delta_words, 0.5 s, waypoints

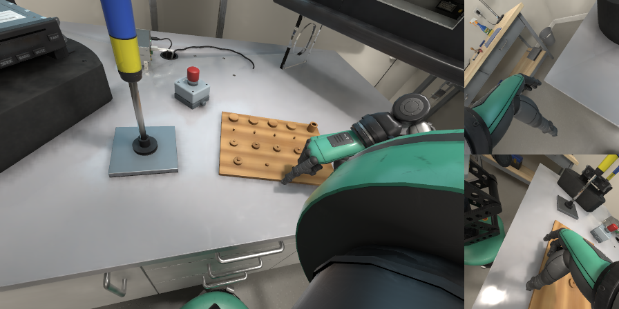R 246 363 254, 0 99 -15, -100 0 0, 71, tips 15 -12 123, 16 105 123, 6 44 75, -10 40 66, -21 40 59. L -468 317 -51, 1 100 -1, 97 -1 -25, 96, tips 15 12 123, 21 -106 124, 4 -106 125, -13 -107 122, -28 -104 102. Base. Head -42 38. Camera 1164, 14 75 64, 98 -18 0

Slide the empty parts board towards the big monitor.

R down 30 away 15 tipaway 0 close 1t500500500i500500500m500500500r500500500l499500500 L left 1 tipaway 0 B500500500 E500499
